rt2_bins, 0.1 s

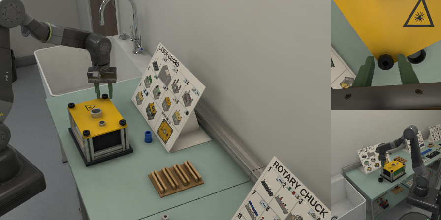R 520 -73 1027, 0 0 -100, -70 71 0, 39. Base. Camera -313 -1235 1923, 59 58 -57, 69 -72 -1

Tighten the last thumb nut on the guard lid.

0 128 128 129 128 128 167 166 128 128 128
